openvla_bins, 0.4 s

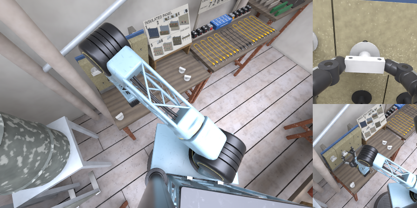R -292 -241 936, -54 -76 36, 84 -49 22, 53, tips 0 -40 175, 30 94 176, 0 37 177, -30 95 176. Base. Camera 1015, 0 -42 -91

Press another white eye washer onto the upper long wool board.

122 117 124 126 130 129 65 128 128 128 128 128 128 128 128 128 128 128 128 128 128 128
